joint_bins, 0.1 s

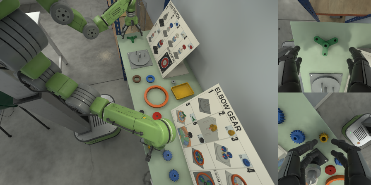R joints 43 -17 68 51 135 127 -47, 382 -478 53, 0 0 -100, -75 67 0, 35, tips 18 -26 147, 18 25 147, -18 25 147, -18 -25 147. L joints 14 17 7 90 117 151 -81, 515 304 57, 0 0 -100, 100 -8 0, 126, tips 18 74 147, 18 -74 147, -18 -74 147, -18 74 147. Torso joints 750. Base. Camera 288 -534 727, 16 44 -88, 95 -32 1

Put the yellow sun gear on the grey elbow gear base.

128 130 123 128 131 123 131 71 128 128 128 128 128 128 128 128 128 128 128 128 128 128 128 128 128 128 128 255 128 128 128 128 128 128 128 128 128 128 128 128 128 128 128 128
